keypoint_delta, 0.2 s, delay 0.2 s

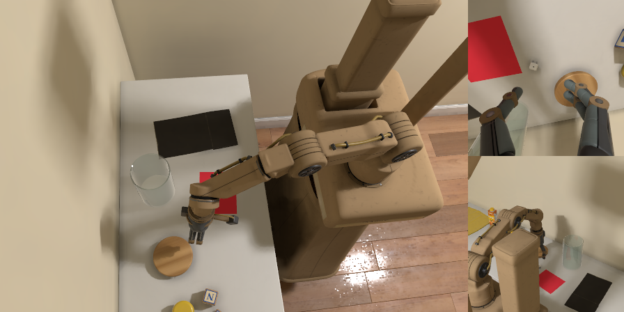R -34 954 231, -9 100 -3, -11 -4 -99, 60, tips 0 -42 123, 10 32 123, -10 33 123. Camera 1835, 6 91 41, 100 -6 0

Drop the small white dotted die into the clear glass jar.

R503495511525499485516505527t500514500i500493500m500492500
